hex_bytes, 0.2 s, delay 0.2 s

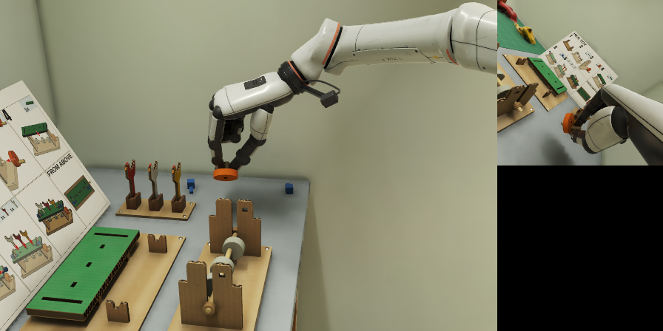R -46 416 938, -26 96 9, -96 -25 -13, 0, tips 21 53 176, 24 78 178, 9 64 89, -15 61 79, -31 59 72. Base. Camera 534, 0 41 91, 100 1 0

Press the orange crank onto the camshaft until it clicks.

8A77E27ED7C993887CFFF800800800800800800800800800800800800800800800800800800
